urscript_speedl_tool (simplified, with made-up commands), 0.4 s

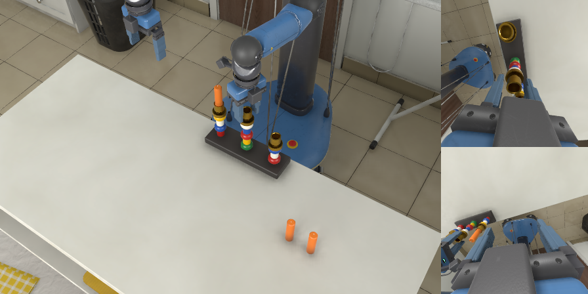R -235 892 1066, 0 100 0, -74 0 67, 94. L 30 1037 949, 0 100 2, -82 1 -57, 45. Camera 1217, -3 78 62, 100 4 0

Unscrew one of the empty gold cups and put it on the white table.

right: speedl(in_tool([0.000, 0.000, 0.000, 0.00, 0.00, 0.00]), a=5)
right: rq_move(0)
left: speedl(in_tool([0.000, 0.001, 0.001, 0.01, 0.01, 1.17]), a=5)
left: rq_move(134)
